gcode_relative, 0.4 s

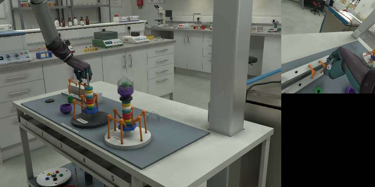R 619 21 123, 18 15 -97, 64 -77 0, 12, tips 15 28 124, 16 66 125, 7 44 73, -10 40 66, -21 39 59. Base. Camera -159 -1251 486, 64 71 -29, 73 -68 -3

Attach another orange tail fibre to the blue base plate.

G91 G1 X-0.7 Y-0.5 Z-9.9 A0.0 B0.0 C0.0 S8.8
M100 (thumb) -1.6 -5.5 2.3
M100 (index) -1.6 5.6 2.4
M100 (middle) -0.4 -0.1 1.9
M100 (ring) 0.0 0.0 1.8
M100 (little) -0.2 -1.3 1.5
